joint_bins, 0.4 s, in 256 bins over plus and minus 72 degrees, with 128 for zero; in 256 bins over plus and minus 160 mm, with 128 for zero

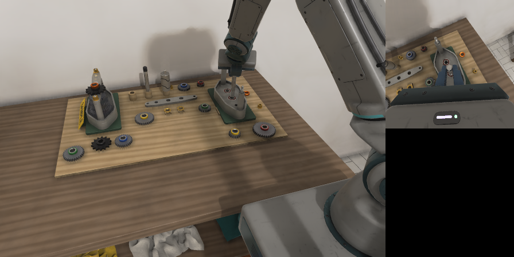R joints -39 36 -34 113 -32 5 -111, 643 44 150, 57 -23 -79, -38 -93 0, 14. Torso joints 555. Base. Camera -132 403 613, 74 -20 -64, -27 -96 -1

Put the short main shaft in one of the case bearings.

127 132 126 128 129 124 130 0 128 128 128 128
